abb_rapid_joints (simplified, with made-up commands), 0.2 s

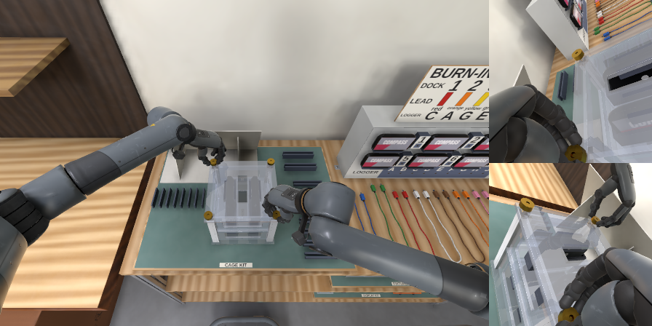R joints 9 59 -52 134 22 -53 31, 403 -93 228, 0 1 -100, 75 66 0, 14, tips 17 33 123, 25 61 124, 6 65 124, -14 60 121. L joints 43 45 -52 91 76 -52 -25, 601 99 229, 0 0 -100, -41 91 0, 16, tips 17 -30 124, 25 -62 125, 6 -63 125, -13 -56 121. Torso joints 927. Base. Head -1 52. Camera 124 0 815, 62 -1 -78, -1 -100 0
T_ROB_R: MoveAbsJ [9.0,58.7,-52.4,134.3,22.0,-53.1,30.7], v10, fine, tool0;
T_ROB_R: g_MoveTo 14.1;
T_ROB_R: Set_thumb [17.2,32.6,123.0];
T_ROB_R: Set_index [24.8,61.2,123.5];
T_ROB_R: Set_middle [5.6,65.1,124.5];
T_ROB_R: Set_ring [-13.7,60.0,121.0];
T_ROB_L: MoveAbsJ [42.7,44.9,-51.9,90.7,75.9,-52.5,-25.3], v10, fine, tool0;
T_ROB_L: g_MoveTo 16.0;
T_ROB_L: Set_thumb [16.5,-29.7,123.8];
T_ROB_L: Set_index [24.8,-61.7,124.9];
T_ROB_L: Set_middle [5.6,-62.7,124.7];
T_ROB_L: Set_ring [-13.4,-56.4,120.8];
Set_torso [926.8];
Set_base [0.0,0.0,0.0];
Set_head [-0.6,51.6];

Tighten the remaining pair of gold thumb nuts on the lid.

T_ROB_R: MoveAbsJ [4.2,51.5,-51.3,133.8,8.8,-62.0,43.3], v150, fine, tool0;
T_ROB_R: g_MoveTo 0.4;
T_ROB_R: Set_thumb [19.0,55.6,114.2];
T_ROB_R: Set_index [24.1,51.4,120.2];
T_ROB_R: Set_middle [5.6,56.4,121.5];
T_ROB_R: Set_ring [-13.7,58.6,121.0];
T_ROB_L: MoveAbsJ [46.5,41.9,-51.2,82.8,87.5,-59.7,-46.3], v200, fine, tool0;
T_ROB_L: g_MoveTo 0.8;
T_ROB_L: Set_thumb [18.6,-51.6,116.3];
T_ROB_L: Set_index [23.8,-49.2,120.3];
T_ROB_L: Set_middle [5.6,-56.3,122.2];
T_ROB_L: Set_ring [-13.5,-56.5,120.8];
